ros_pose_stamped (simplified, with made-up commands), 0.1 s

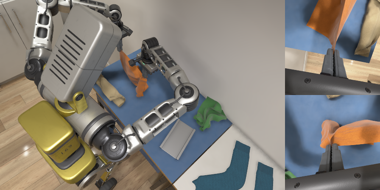R 442 -16 978, 1 0 -100, 12 99 0, 2. L 471 201 978, -2 -21 -98, -99 13 0, 2. Base. Camera -84 -361 1789, 45 28 -85, 67 -73 11
right_pose: {position: {x: 0.4419, y: -0.0164, z: 0.9777}, orientation: {x: 0.061, y: 0.998, z: 0.000, w: 0.003}}
right_gripper: {position: 0.0018}
left_pose: {position: {x: 0.4710, y: 0.2008, z: 0.9778}, orientation: {x: 0.655, y: -0.748, z: 0.070, w: 0.078}}
left_gripper: {position: 0.0018}
base: {forward: 0.0000, left: 0.0000, turn_left: 0.000}

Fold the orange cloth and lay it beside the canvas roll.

right_pose: {position: {x: 0.4219, y: -0.0134, z: 0.9607}, orientation: {x: 0.060, y: 0.998, z: 0.000, w: 0.001}}
right_gripper: {position: 0.0000}
left_pose: {position: {x: 0.4510, y: 0.2048, z: 0.9608}, orientation: {x: 0.655, y: -0.748, z: 0.070, w: 0.079}}
left_gripper: {position: 0.0050}
base: {forward: 0.0001, left: 0.0000, turn_left: 0.000}
